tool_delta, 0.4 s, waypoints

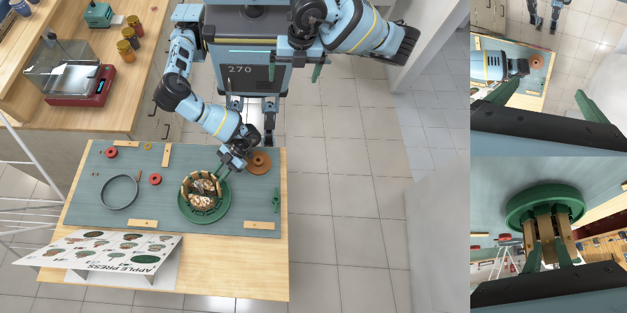R -109 935 390, -62 57 -55, 67 0 -75, 27. L 142 572 545, 0 100 0, 100 0 -8, 110. Base. Camera 1051, -4 89 45, 100 4 0

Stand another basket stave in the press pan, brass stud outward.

R502500501500501500515 L499500500 B500500500
